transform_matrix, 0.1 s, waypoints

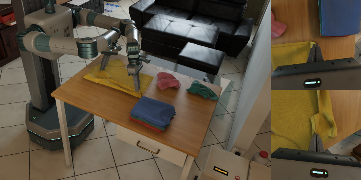R 423 32 794, -17 -29 -94, -47 -82 34, 2. L 743 -81 826, 22 -6 -97, 11 -99 9, 3. Base. Camera 1189 -1152 1728, -31 72 -62, 89 45 7
right matrix: 0.867 -0.469 -0.169 0.423 -0.499 -0.815 -0.295 0.032 0.001 0.340 -0.941 0.794; gripper: 0.002
left matrix: 0.969 0.110 0.222 0.743 0.126 -0.990 -0.060 -0.081 0.213 0.086 -0.973 0.826; gripper: 0.003
base: 0.000 0.000 0.000

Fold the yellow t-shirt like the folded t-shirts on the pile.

right matrix: 0.873 -0.457 -0.171 0.423 -0.488 -0.822 -0.293 0.032 -0.006 0.339 -0.941 0.794; gripper: 0.000
left matrix: 0.966 0.063 0.252 0.746 0.083 -0.994 -0.066 -0.096 0.247 0.085 -0.965 0.820; gripper: 0.005
